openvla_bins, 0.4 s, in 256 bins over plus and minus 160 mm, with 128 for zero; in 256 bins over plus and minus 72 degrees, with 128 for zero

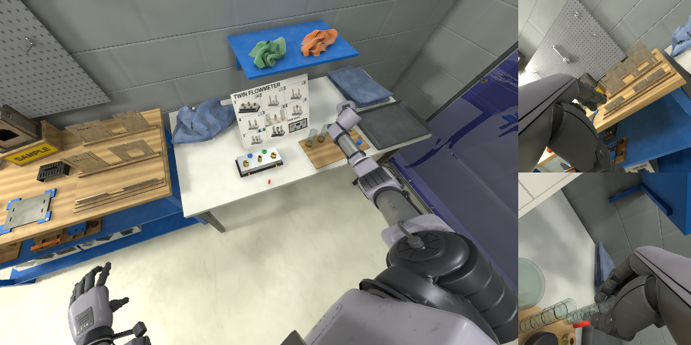R 443 -294 912, 49 14 86, -10 -97 22, 12, tips 14 31 124, 21 58 126, 5 59 125, -11 40 61, -27 38 56. L -422 327 503, -35 12 93, 49 87 7, 96, tips 15 12 123, 26 -105 124, 5 -106 125, -16 -106 122, -40 -102 103. Base. Head -39 62. Camera 1614, 0 -47 -88

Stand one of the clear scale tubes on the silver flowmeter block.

128 127 127 128 128 128 0 129 129 128 128 126 127 128 127 127 128 129 125 128 129 127 128 128 128 128 128 128 255 128 128 128 128 128 128 128 128 128 128 128 128 128 128 128 128 128 128 128 128
